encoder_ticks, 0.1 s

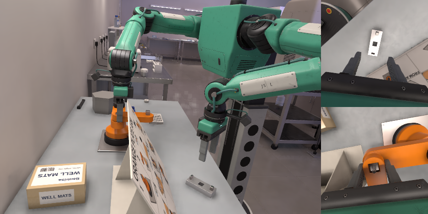R joints 93 -14 -117 61 -74 67 79, 592 181 183, 0 0 -100, -15 -99 0, 45. L joints 37 89 -70 132 66 -67 -8, 336 413 141, 0 0 -100, 83 56 0, 61. Torso joints 762. Base. Camera 704 977 515, -30 -89 -34, -95 29 9
3102,1893,716,2741,1208,2815,2949,45,2469,3057,1255,3547,2799,1287,1957,61,762,0,0,2048

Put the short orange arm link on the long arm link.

3100,1896,719,2742,1210,2813,2947,59,2469,3057,1255,3547,2799,1287,1957,61,762,0,0,2048
